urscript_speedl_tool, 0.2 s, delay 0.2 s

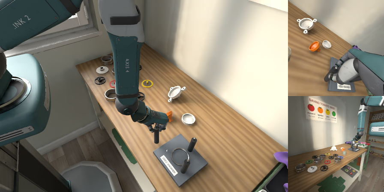R 57 615 392, 0 100 0, 99 0 16, 9, tips 16 30 124, 15 62 125, 7 45 62. Camera 718, 0 72 69, 100 0 0

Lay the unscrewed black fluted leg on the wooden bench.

speedl(in_tool([0.001, 0.001, 0.023, 0.00, 0.00, 0.00]), a=5)
rq_move(255)
set_thumb([0.000, 0.000, 0.000])
set_index([0.000, 0.000, 0.000])
set_middle([0.000, 0.000, 0.000])
